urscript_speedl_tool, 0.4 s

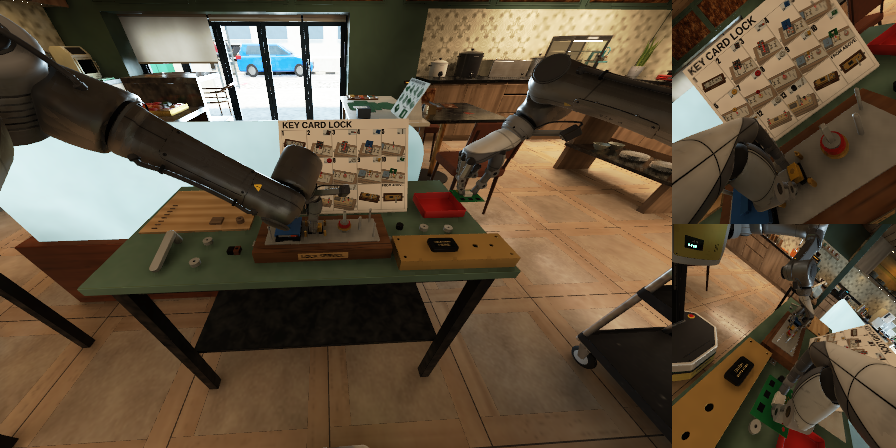R 342 287 509, 0 100 1, -100 0 -4, 6, tips 16 35 134, 17 67 135, 7 48 70, -11 45 62. L -59 379 482, 0 100 0, 6 0 -100, 8, tips 16 -33 134, 18 -66 136, 7 -49 68, -11 -47 60. Base. Camera 443, 0 62 79, 100 0 0

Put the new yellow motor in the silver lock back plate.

speedl(in_tool([0.000, 0.000, 0.000, 0.00, 0.00, 0.00]), a=5) # right
rq_move(255) # right
set_thumb([0.000, 0.000, 0.000]) # right
set_index([0.000, 0.000, 0.000]) # right
set_middle([0.000, 0.000, 0.000]) # right
set_ring([0.000, 0.000, 0.000]) # right
speedl(in_tool([-0.001, -0.001, 0.013, 0.00, 0.00, 0.00]), a=5) # left
rq_move(255) # left
set_thumb([0.000, 0.000, 0.000]) # left
set_index([0.000, 0.000, 0.000]) # left
set_middle([0.000, 0.000, 0.000]) # left
set_ring([0.000, 0.000, 0.000]) # left
set_base([0.000, 0.000, 0.000])
